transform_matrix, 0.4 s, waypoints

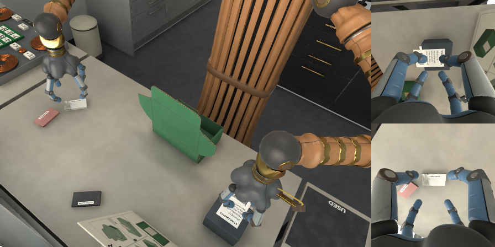R 576 -482 94, 0 0 -100, -10 99 0, 104, tips 0 -62 179, 62 0 179, 0 62 179, -62 0 179. L 614 314 157, 0 0 -100, 75 66 0, 50, tips 0 35 179, 34 0 179, 0 -34 178, -34 0 179. Base. Camera 988 280 871, -56 -29 -78, -56 82 10
right matrix: -0.995 -0.103 0.002 0.576 -0.103 0.995 -0.003 -0.482 -0.002 -0.003 -1.000 0.094; gripper: 0.104; thumb: 0.000 -0.062 0.179; index: 0.062 0.000 0.179; middle: 0.000 0.062 0.179; ring: -0.062 0.000 0.179
left matrix: -0.660 0.752 -0.001 0.614 0.752 0.660 0.001 0.314 0.002 0.000 -1.000 0.157; gripper: 0.050; thumb: 0.000 0.035 0.179; index: 0.034 0.000 0.179; middle: 0.000 -0.034 0.178; ring: -0.034 0.000 0.179
base: 0.000 0.000 0.000

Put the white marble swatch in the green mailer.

right matrix: -0.995 -0.103 0.002 0.574 -0.103 0.995 -0.003 -0.481 -0.002 -0.003 -1.000 0.028; gripper: 0.097; thumb: 0.000 -0.059 0.179; index: 0.059 0.000 0.179; middle: 0.000 0.059 0.179; ring: -0.059 0.000 0.179
left matrix: -0.660 0.752 0.000 0.614 0.752 0.660 0.001 0.314 0.001 0.001 -1.000 0.157; thumb: 0.000 0.035 0.180; middle: 0.000 -0.035 0.178; ring: -0.034 0.000 0.178
